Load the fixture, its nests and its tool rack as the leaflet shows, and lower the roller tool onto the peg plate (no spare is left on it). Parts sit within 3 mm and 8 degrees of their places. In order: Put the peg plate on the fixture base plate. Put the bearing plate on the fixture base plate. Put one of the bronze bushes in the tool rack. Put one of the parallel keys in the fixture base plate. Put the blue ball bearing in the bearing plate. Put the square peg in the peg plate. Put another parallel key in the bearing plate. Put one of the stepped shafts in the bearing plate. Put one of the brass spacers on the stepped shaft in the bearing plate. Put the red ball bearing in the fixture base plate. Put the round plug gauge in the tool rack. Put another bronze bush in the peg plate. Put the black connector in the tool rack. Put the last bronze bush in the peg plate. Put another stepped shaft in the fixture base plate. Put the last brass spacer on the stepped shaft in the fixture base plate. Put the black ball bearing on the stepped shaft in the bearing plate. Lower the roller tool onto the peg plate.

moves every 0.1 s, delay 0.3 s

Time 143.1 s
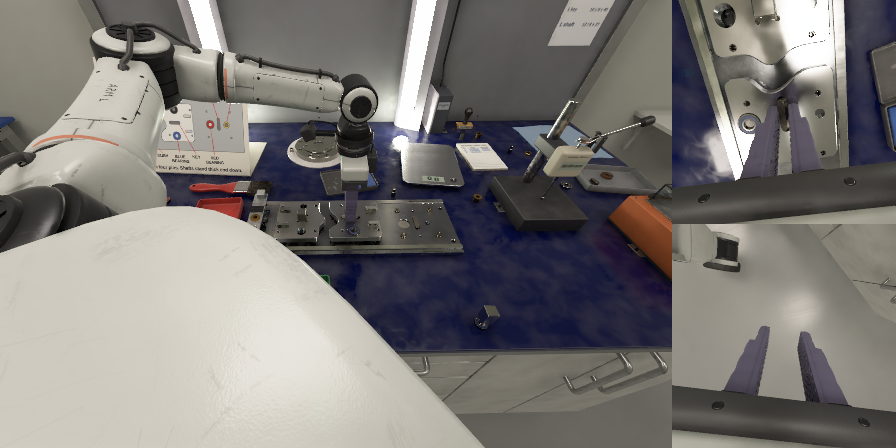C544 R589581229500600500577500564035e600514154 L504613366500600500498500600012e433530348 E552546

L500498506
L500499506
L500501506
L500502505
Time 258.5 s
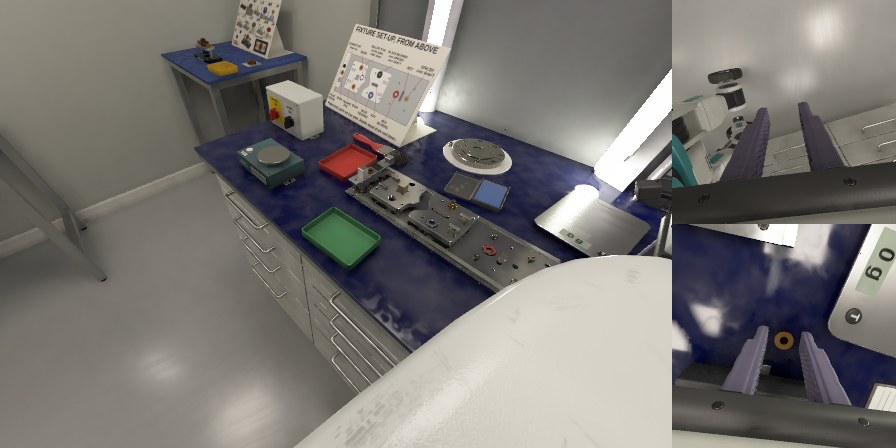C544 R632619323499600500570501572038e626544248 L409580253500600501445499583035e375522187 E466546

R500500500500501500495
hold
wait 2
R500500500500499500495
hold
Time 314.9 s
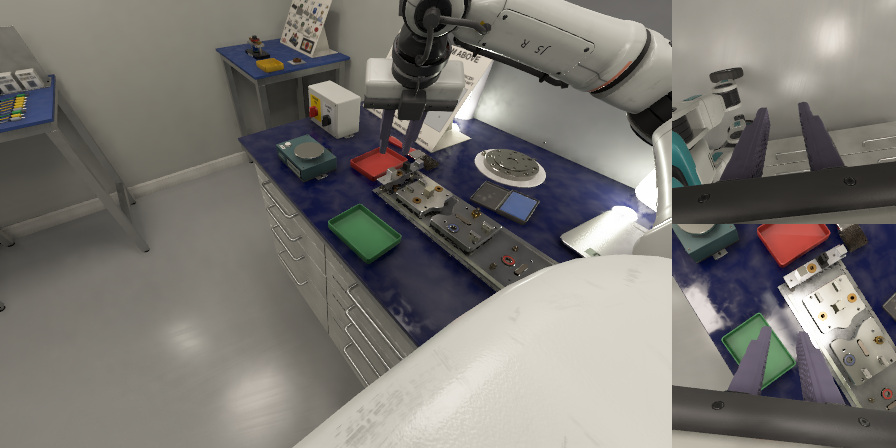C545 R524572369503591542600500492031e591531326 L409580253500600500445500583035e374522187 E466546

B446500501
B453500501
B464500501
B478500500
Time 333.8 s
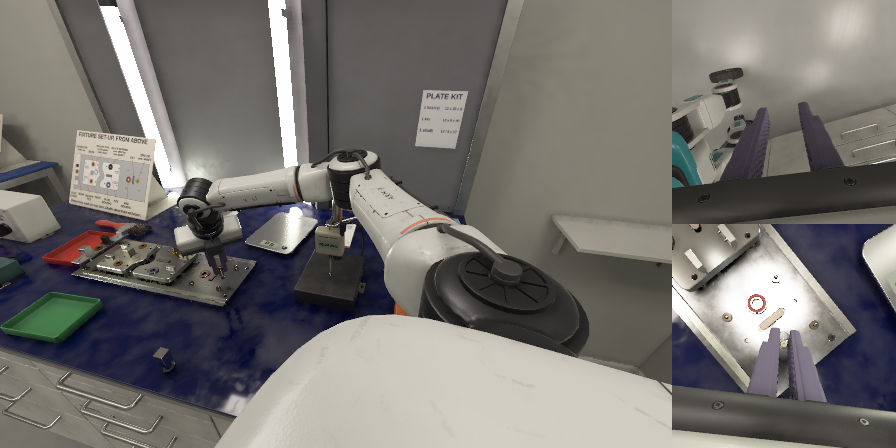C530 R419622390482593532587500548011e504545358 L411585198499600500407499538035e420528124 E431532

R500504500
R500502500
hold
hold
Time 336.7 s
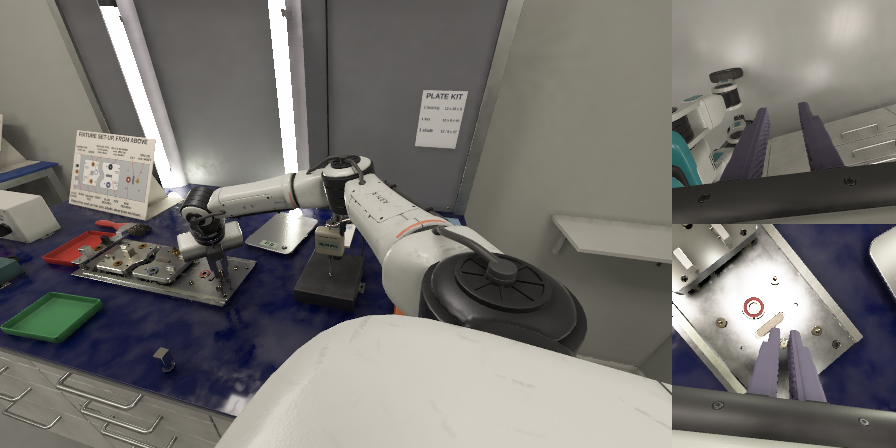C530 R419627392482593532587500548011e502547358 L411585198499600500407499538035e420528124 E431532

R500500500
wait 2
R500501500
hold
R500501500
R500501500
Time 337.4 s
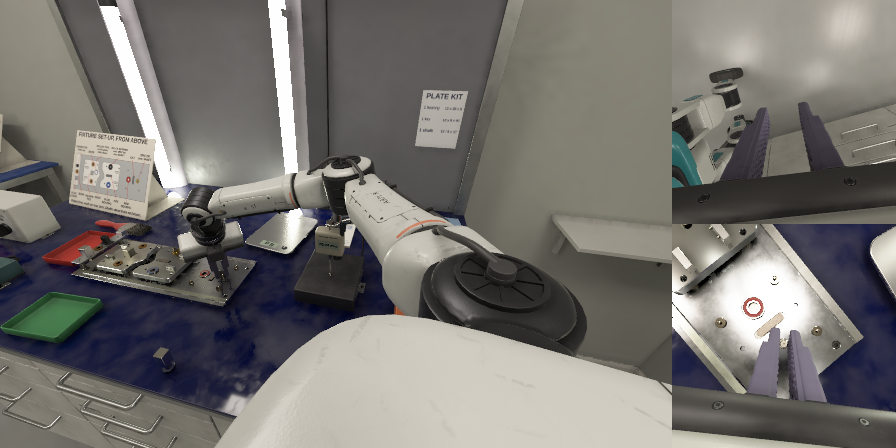C530 R419628392482593532587500548011e502548358 L411585198499600500407499538035e420528124 E431532

hold
hold
hold
hold
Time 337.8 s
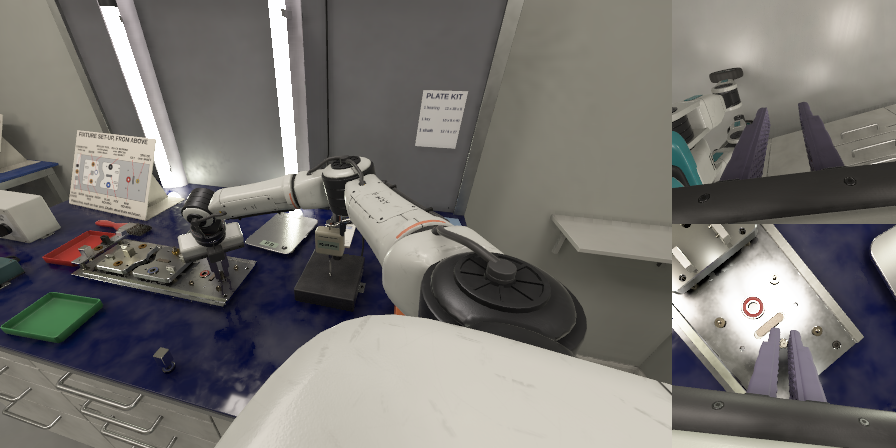C530 R419628392482593532587500548011e502548358 L411585198499600500407499538035e420528124 E431532

hold
R500500500500500500514
hold
hold
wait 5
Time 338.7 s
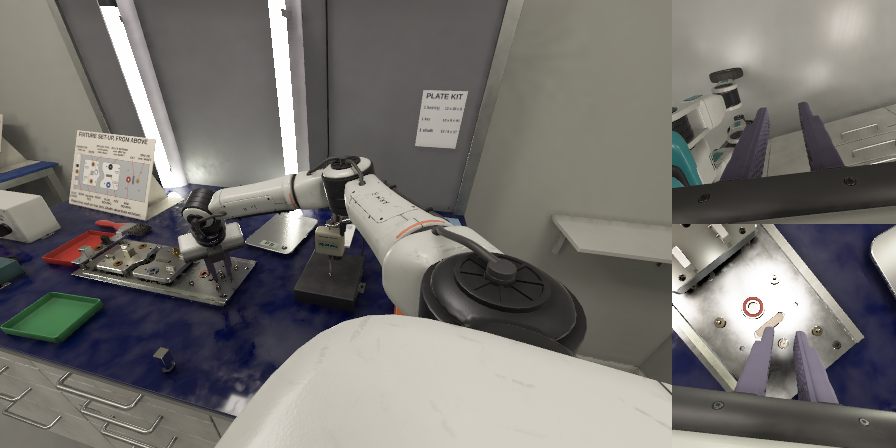C530 R419628392482593532587500548025e502548358 L411585198499600500407499538035e420528124 E431532

R500494500500500500508
R500488500
R500481499
R501476499
R504470504
R509467510
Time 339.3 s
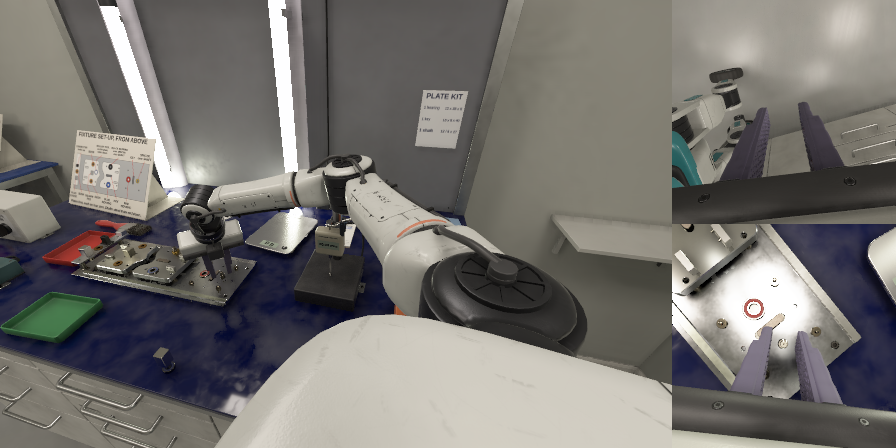C530 R419625392482593532587500548033e503547358 L411585198499600500407499538035e420528124 E431532

R514467515
R517470519
R519472521
R520474522
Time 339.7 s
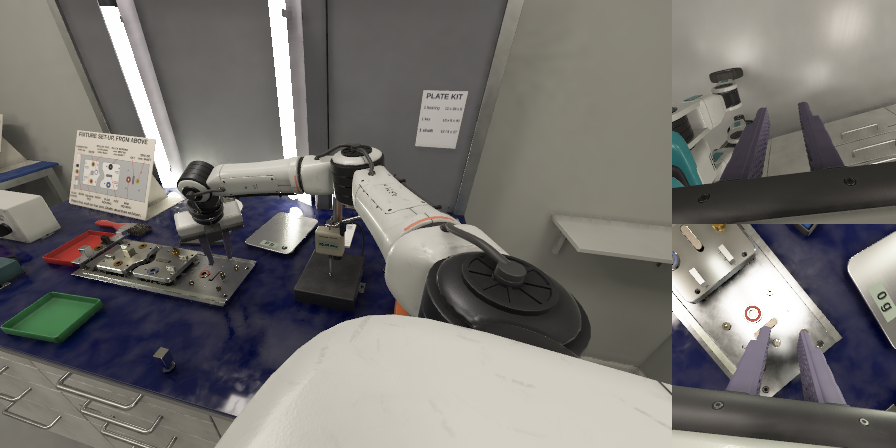C530 R421613394482593532587500548033e506543359 L411585198499600500407499538035e420528124 E431532

R523477524500501500500
R527481525501502500500
R529487525
R530491525501501500500
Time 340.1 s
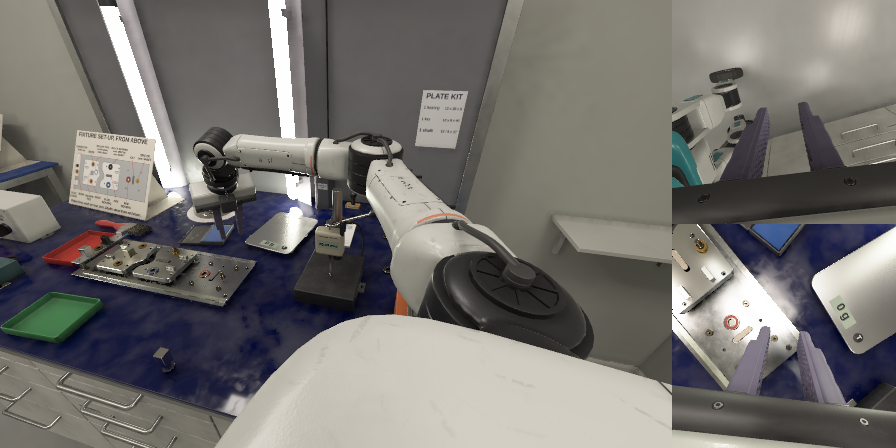C530 R429600403482593532587501549033e512540360 L411585198499600500407499538035e420528124 E431532

R528492526501502501500
R527491527
R528490526500502500500
R530490525501502500500
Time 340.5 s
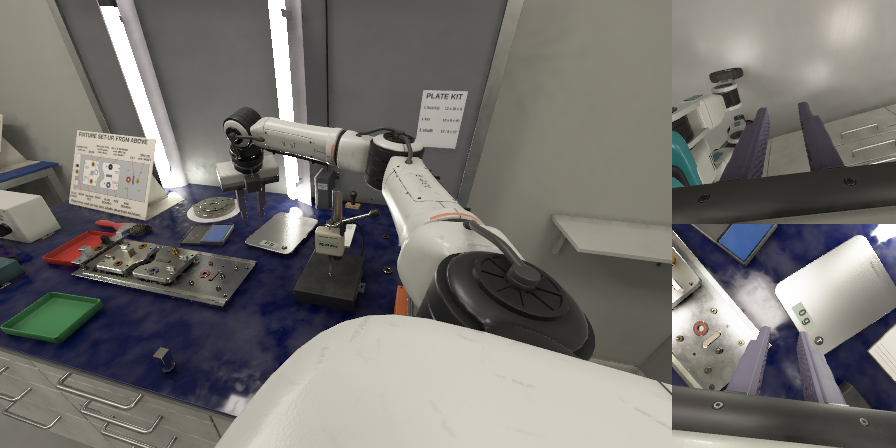C530 R441594414482593533588500547033e521539361 L411585198499600500407499538035e420528124 E431532

R531489524
R532489525501502500500
R532490525501502500500
R532490526501502500500
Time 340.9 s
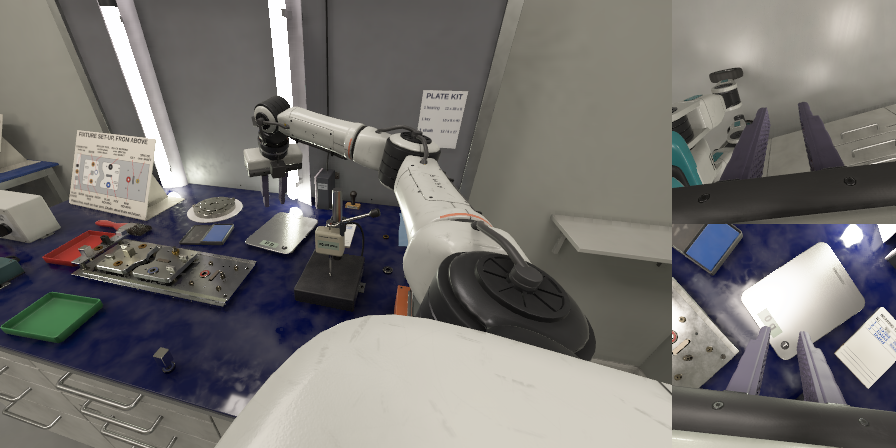C530 R454589426482592534590501545033e526539361 L411585198499600500407499538035e420528124 E431532

R533491524501502500500
R534494520500503500500
R537497517500503500500
R539500515500504500500
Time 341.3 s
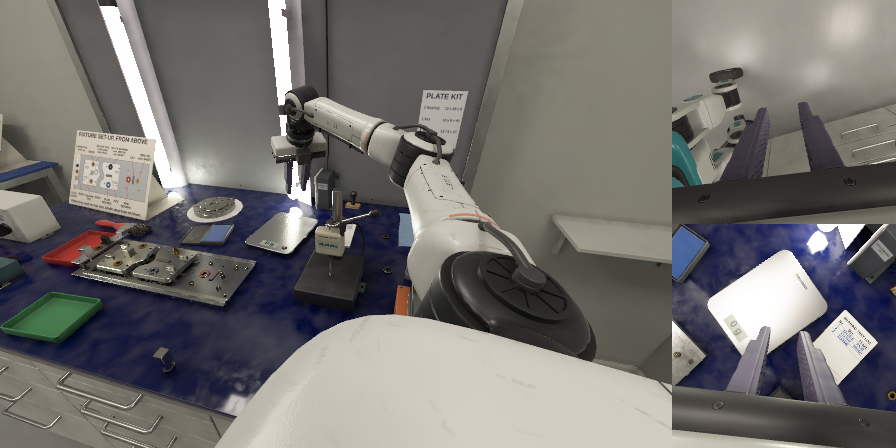C530 R468585437483592535591501542033e530538360 L411585198499600500407499538035e420528124 E431532

R540504510499505500500
R539506505499505499500
R540508502499505499500
R540509501498505499500
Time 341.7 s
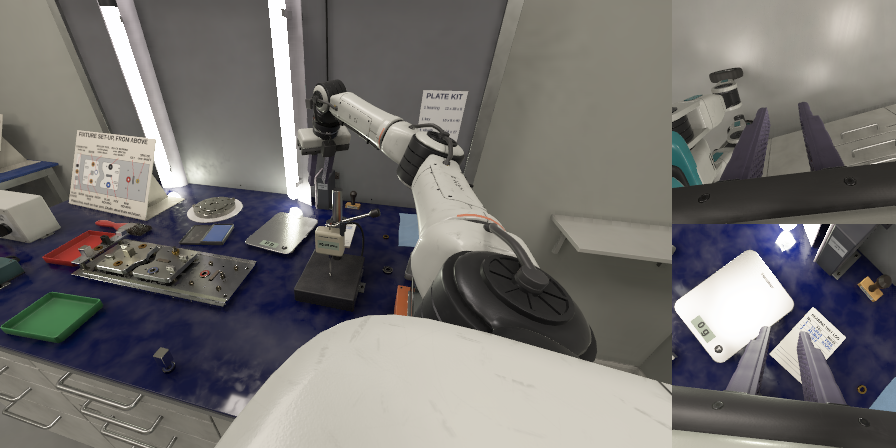C530 R484583445484592536592501538033e535539360 L411585198499600500407499538035e420528124 E431532

R539511500498505499500
R538512500498505499500
R538512500498505499500
R539513500498505499500
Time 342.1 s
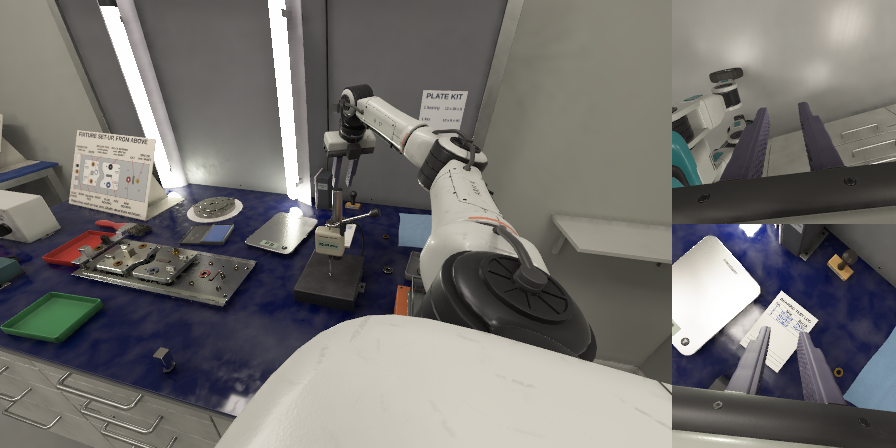C530 R502586447487593535595501531033e543540358 L411585198499600500407499538035e420528124 E431532

R536518500498506500500
R532523500498506500500e510507496 Le500500499
R526529499497506499500
R520533498497506499500
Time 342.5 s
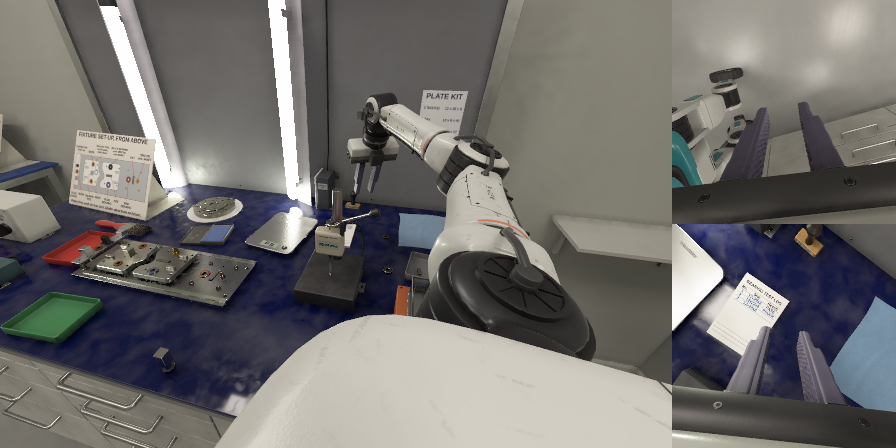C530 R519592447491594533597501523033e551542356 L411585198499600500407499538035e420528124 E431532

R518536496498506499500
R514536495498505500500
R510532496498504500500
R506526497498504500500
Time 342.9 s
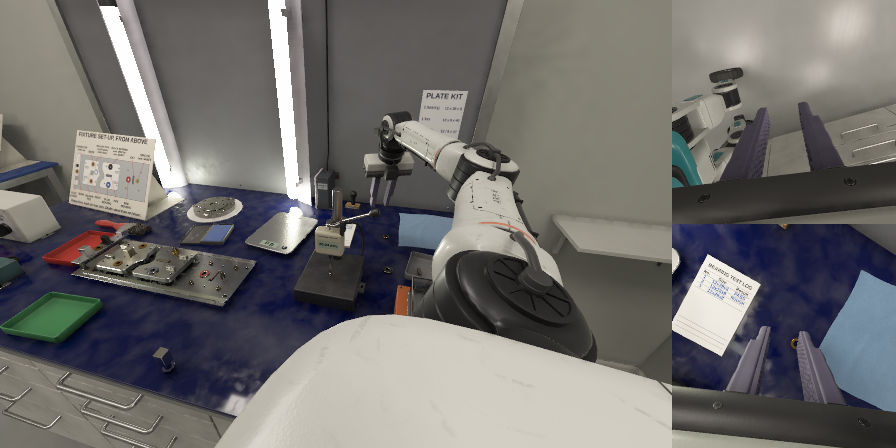C530 R531604446495595530599501514033e554544354 L411585198499600500407499538035e420528124 E431532

R505518498499503500500
R505512499499502500500
R504506499
hold
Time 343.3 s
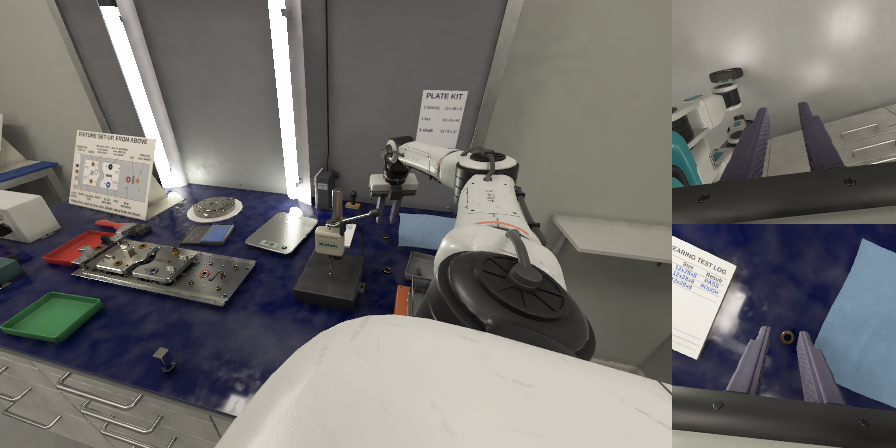C530 R536619445497596527600501507033e555545354 L411585198499600500407499538035e420528124 E431532

hold
hold
R500502500500500500496
R500505500
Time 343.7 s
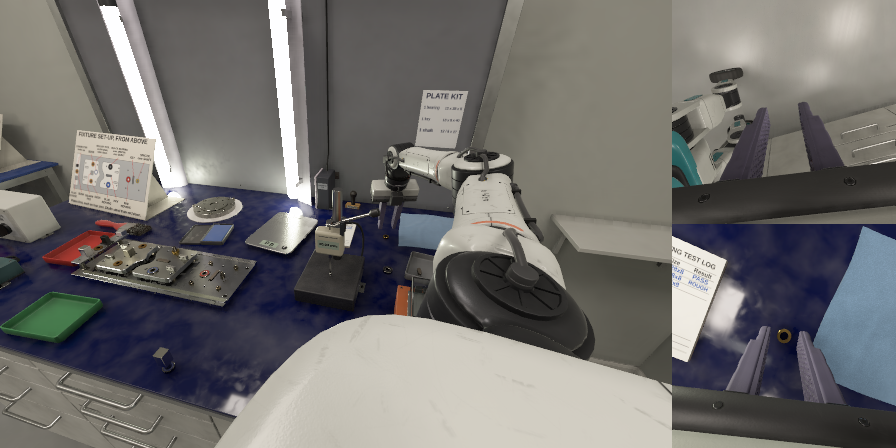C530 R537622444498596526600501505033e554545354 L411585198499600500407499538035e420528124 E431532

R501508501
R501510502500500500506
R500512503
R501513503
R501512502
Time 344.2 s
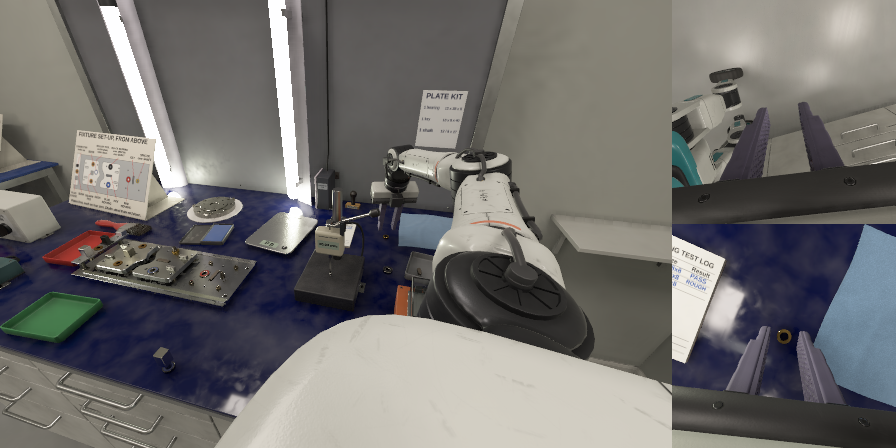C530 R537624445498596526600501505033e553545355 L411585198499600500407499538035e420528124 E431532

R500510502
R500508501
R499506500
hold
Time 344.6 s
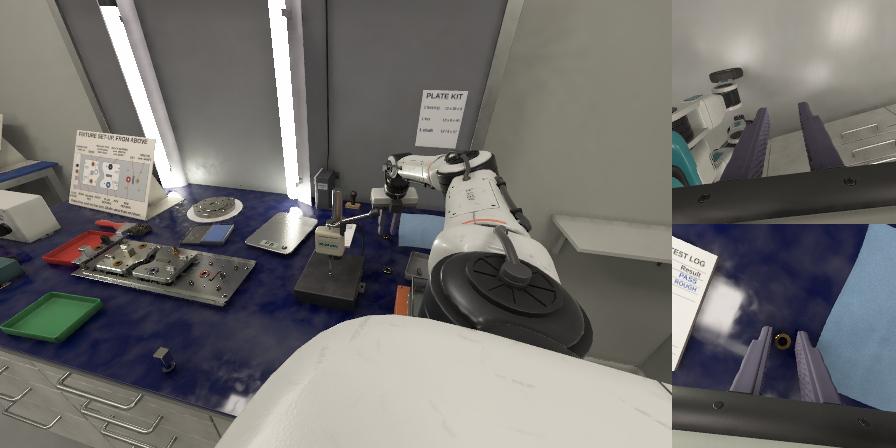C530 R537629446498596526600501505029e550545356 L411585198499600500407499538035e420528124 E431532

hold
hold
R500500500500500500495
hold
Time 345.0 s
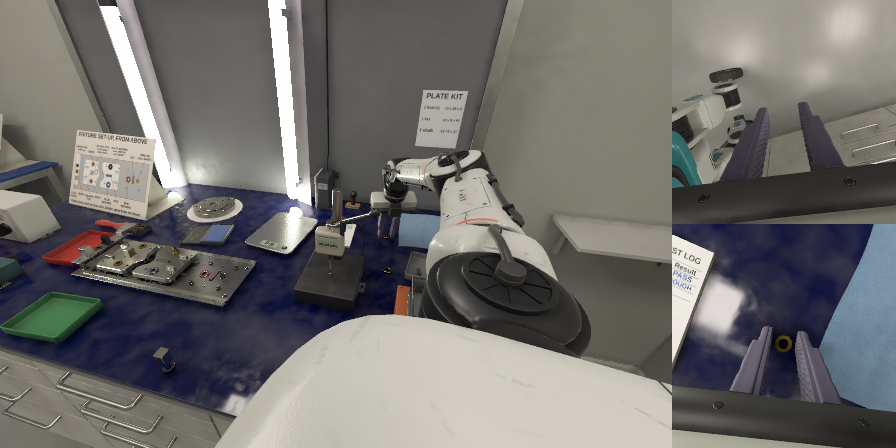C530 R537632446498596526600501505029e548545357 L411585198499600500407499538035e420528124 E431532

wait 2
R500500500500500500495
hold
R500500501500500500495
hold
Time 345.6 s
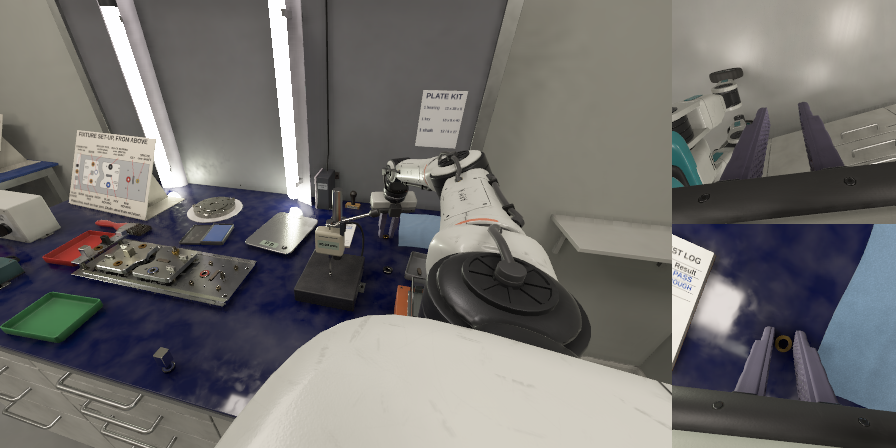C530 R537632446498596526600501505020e548545357 L411585198499600500407499538035e420528124 E431532

R500500500
R500500499500500500505
hold
hold
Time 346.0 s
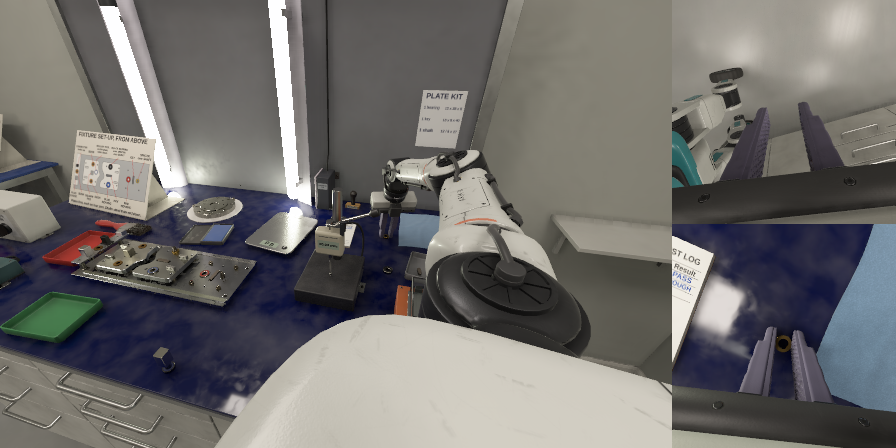C530 R537632446498596526600501505019e547545357 L411585198499600500407499538035e420528124 E431532

R500494500
R501487500
R500480499
R498475499
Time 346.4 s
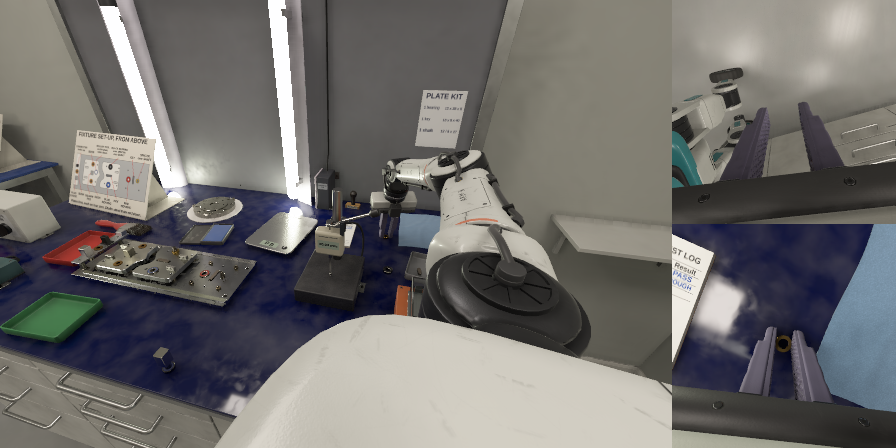C530 R537632446498596526600501505019e548545357 L411585198499600500407499538035e420528124 E431532

R495468499500499500500
R491462500500498500500
R489461500500496500500
R487462498500496500500
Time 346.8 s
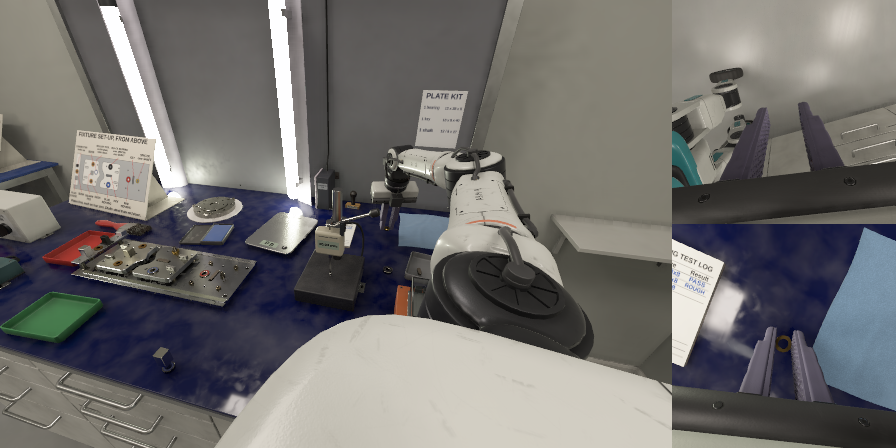C530 R537622446498596526600501505019e552544355 L411585198499600500407499538035e420528124 E431532

R482464497500495500500
R477466498499495500500
R472472499499494499500
R469478501500493499500
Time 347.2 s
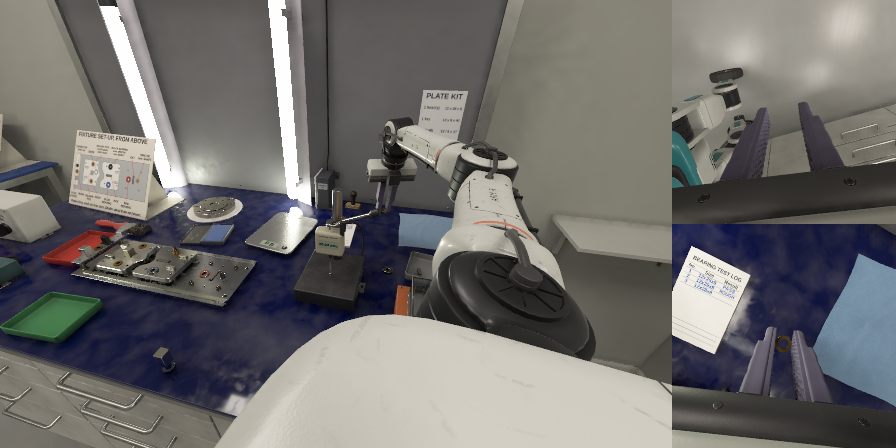C530 R532604445496596527599501511019e554543355 L411585198499600500407499538035e420528124 E431532

R467484501500492500500
R465489499500493500500
R462493497500493500500
R460495496500492500500
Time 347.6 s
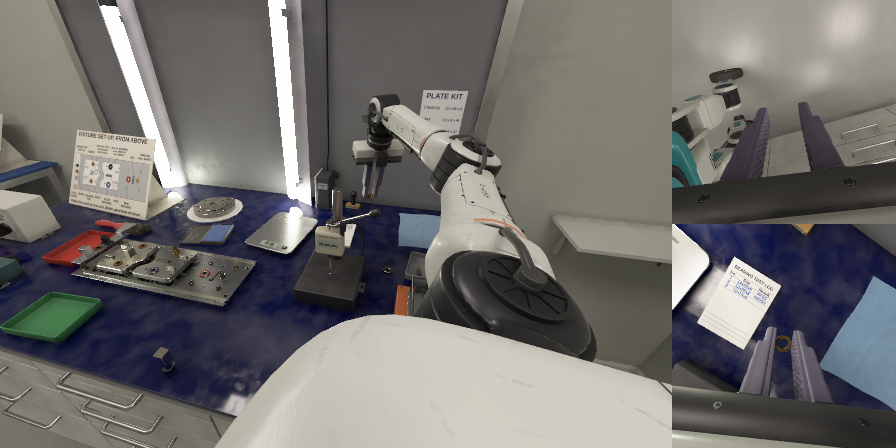C530 R519593445494596526598501521019e547541357 L411585198499600500407499538035e420528124 E431532

R459495496500492500500
R459495497500493501500e478492503
R459495495500494501500
R459495492500494500500
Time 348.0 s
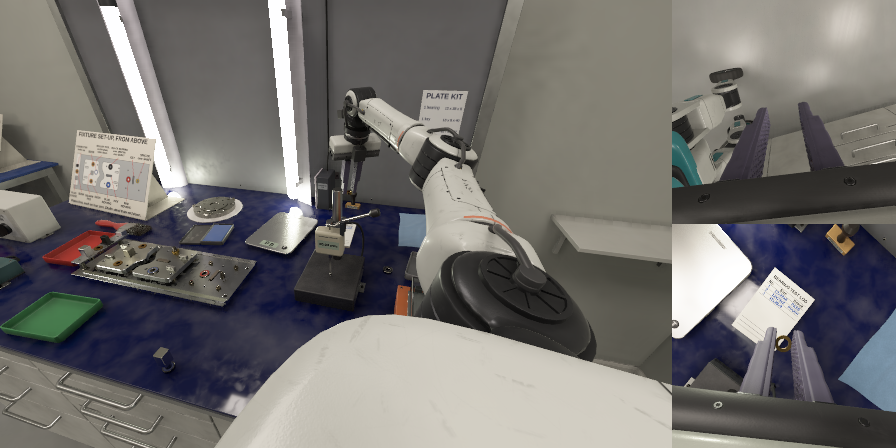C530 R503590443491597525595500532019e539540359 L411585198499600500407499538035e420528124 E431532

R460498488500495500500
R461499485500496500500
R464501482500496501500
R465502480500497501500
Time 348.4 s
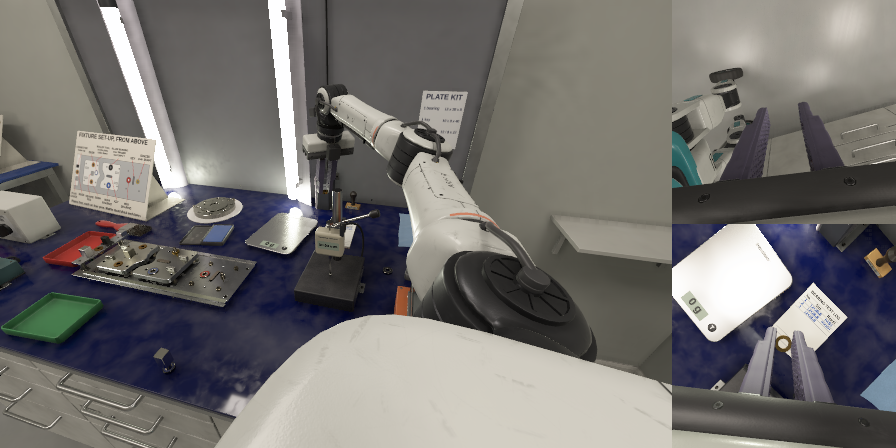C530 R484588440489597523591501541019e529537360 L411585198499600500407499538035e420528124 E431532

R466504480
R466505479499499500500
R468507478
R469508477
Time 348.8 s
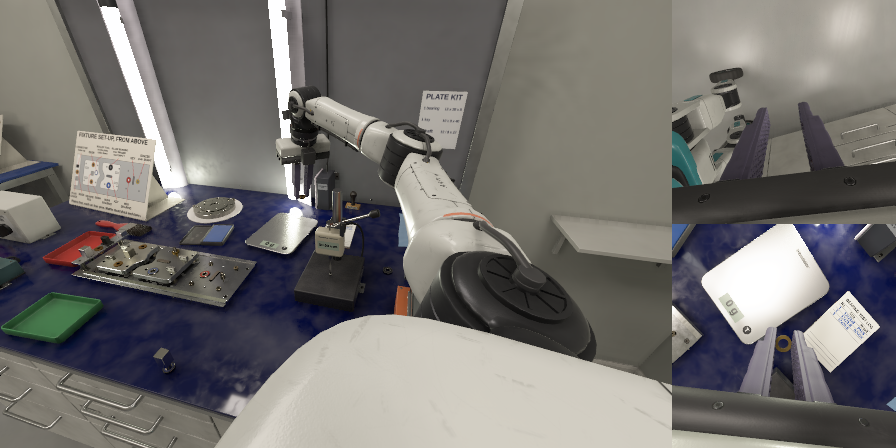C530 R468589432487596524589501545019e526538361 L411585198499600500407499538035e420528124 E431532

R469508476
R469509476
R470509475e489498499
R471508475
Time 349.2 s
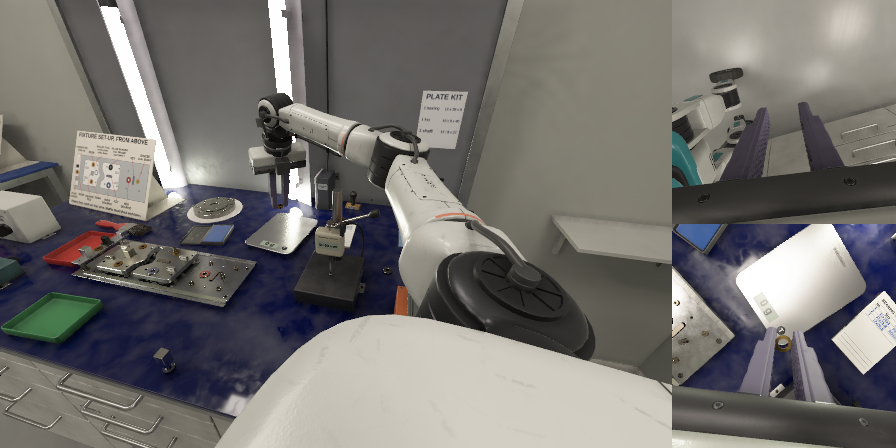C530 R454592422487597523589501545019e521538361 L411585198499600500407499538035e420528124 E431532

R470507475
R470508476500500500500
R469507476
R471509475
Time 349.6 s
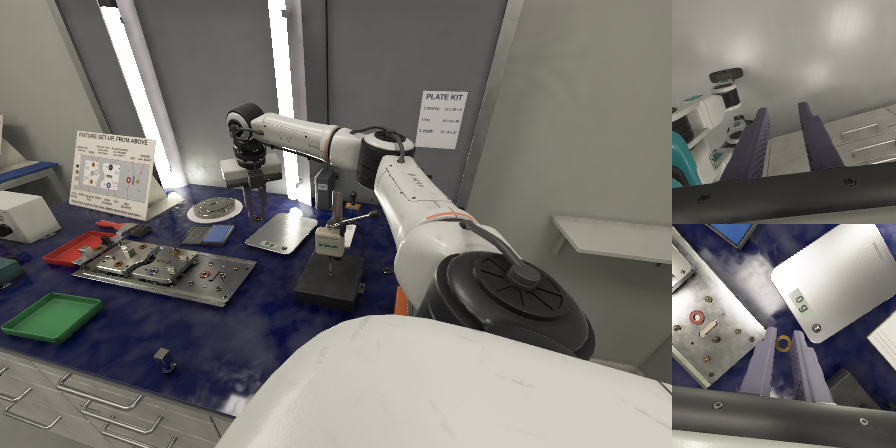C530 R441596411487597523589501545019e516538360 L411585198499600500407499538035e420528124 E431532

R474515477
R477522480
R480528483
R483531485
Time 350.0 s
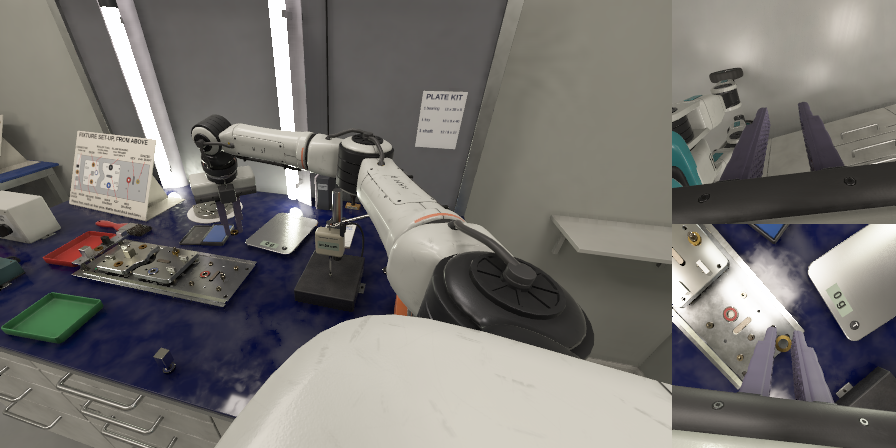C530 R428600400487596523589501545019e507539359 L411585198499600500407499538035e420528124 E431532

R489530490
R495526495
R499521498
R500515499
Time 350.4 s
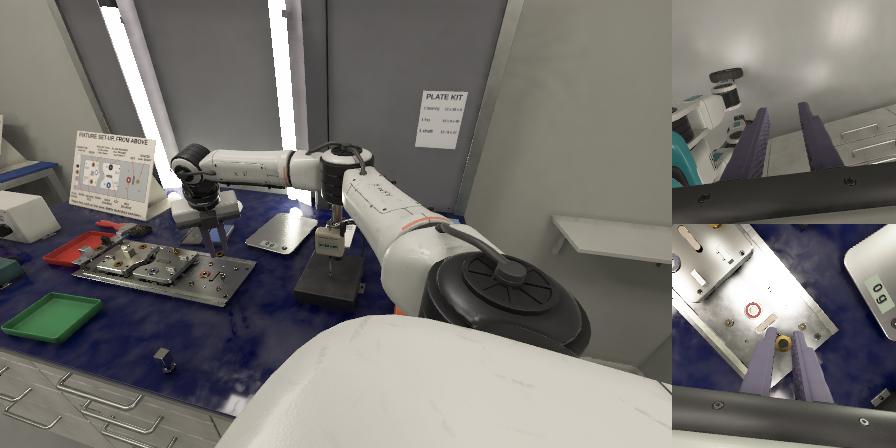C530 R420612393488597523589501545019e501543357 L411585198499600500407499538035e420528124 E431532

R500508500
R500502500
hold
hold
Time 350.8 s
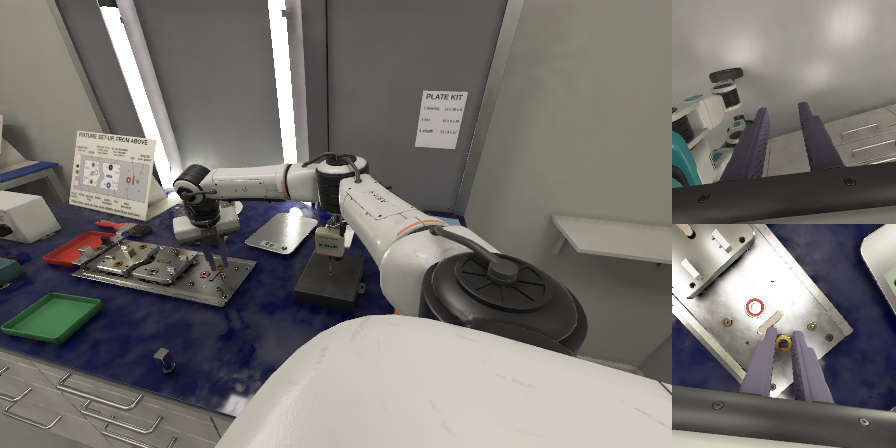C530 R419621392487596523589501545019e499547357 L411585198499600500407499538035e420528124 E431532

hold
R500501500
R500502500
R499503501
R499504501
R499505501
R500505500
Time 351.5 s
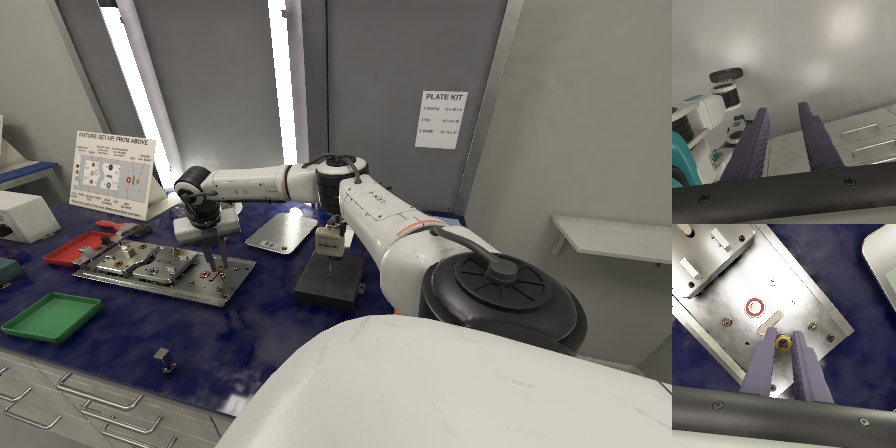C530 R419621392487596523589501545019e499547357 L411585198499600500407499538035e420528124 E431532

R500504500
R499503501
R499502501
R499501500
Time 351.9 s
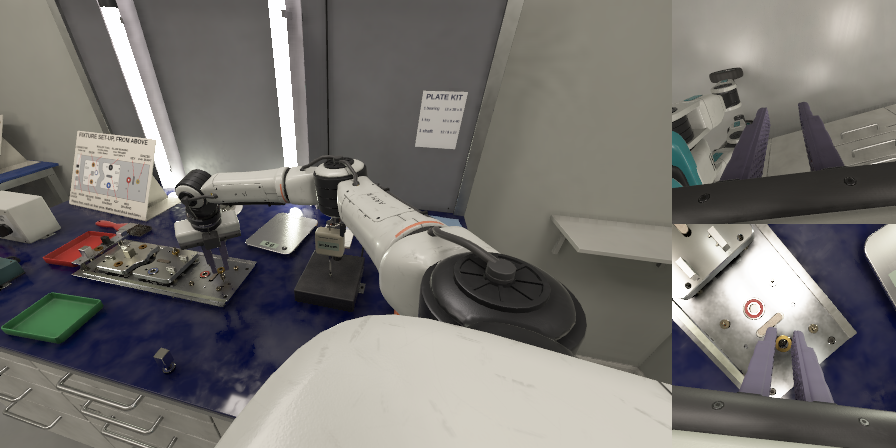C530 R419623392487597523589501545019e499548357 L411585198499600500407499538035e420528124 E431532

hold
hold
hold
hold
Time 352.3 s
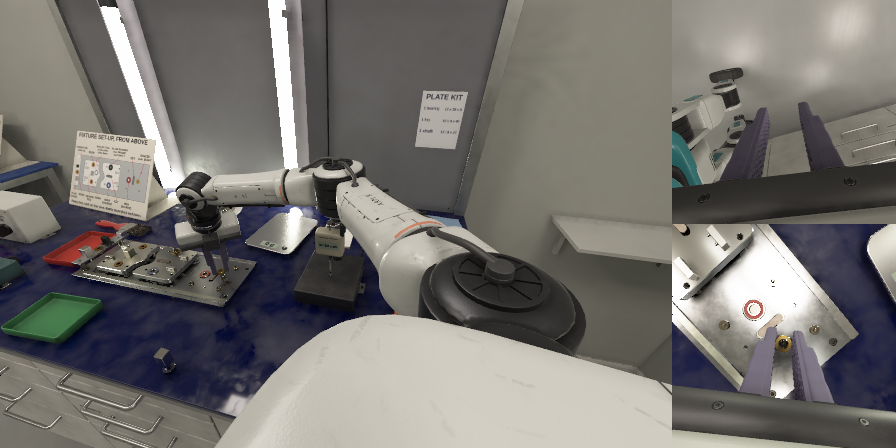C530 R418624392487596523589501545019e498548356 L411585198499600500407499538035e420528124 E431532

R501501499
hold
R501501500
R500501500
R500502500
R500502500
R500502500
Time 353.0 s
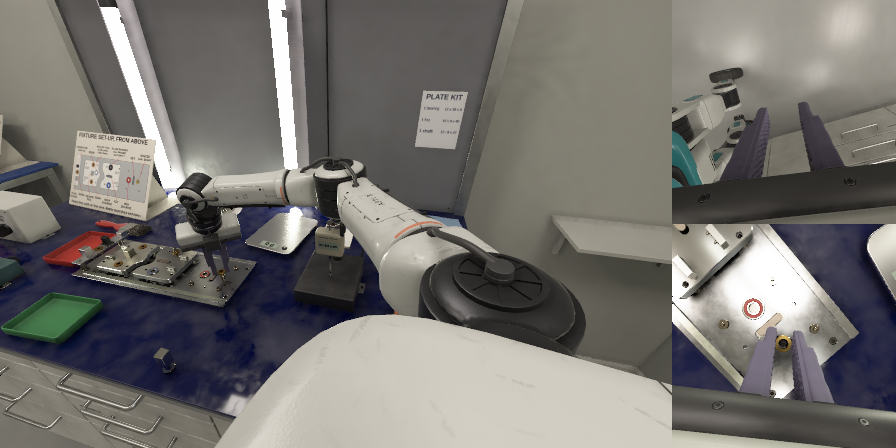C530 R419625392487596523589501545019e498548357 L411585198499600500407499538035e420528124 E431532

R500502500
R500502500
hold
R500501500
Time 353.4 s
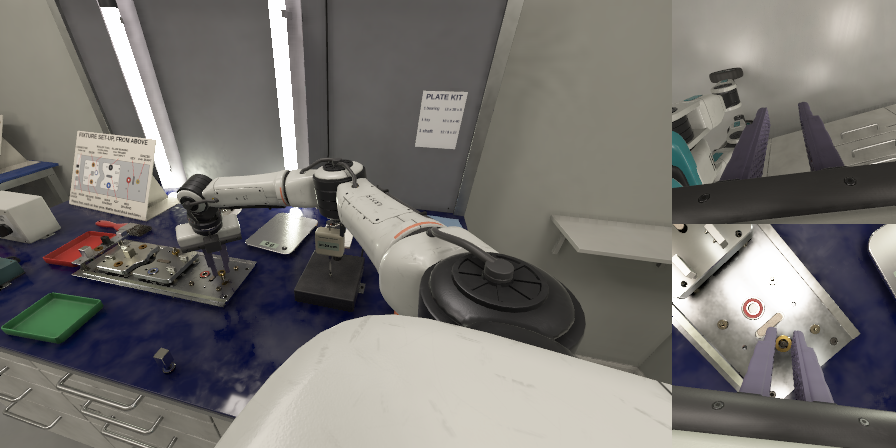C530 R419625392487596523589501545019e498549356 L411585198499600500407499538035e420528124 E431532

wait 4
R499501500
hold
R500501500
hold
